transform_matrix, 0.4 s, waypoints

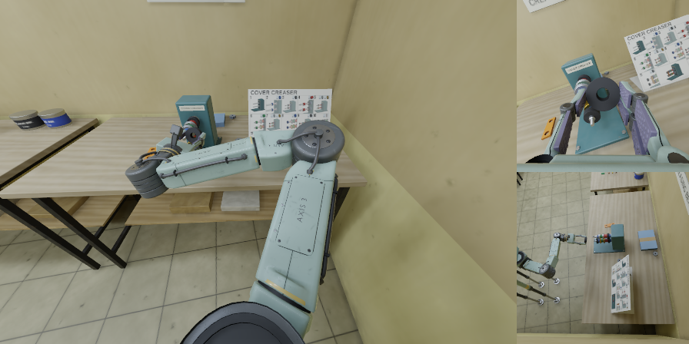R 800 98 214, 96 -26 -13, -29 -91 -31, 52. Base. Head -12 40. Camera 240 -17 503, 75 -15 -64, -20 -98 0
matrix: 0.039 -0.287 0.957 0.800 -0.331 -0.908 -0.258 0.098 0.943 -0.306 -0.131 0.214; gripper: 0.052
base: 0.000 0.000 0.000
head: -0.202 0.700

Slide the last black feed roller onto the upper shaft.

matrix: -0.238 -0.155 0.959 0.820 0.031 -0.988 -0.152 0.156 0.971 -0.006 0.239 0.165; gripper: 0.042
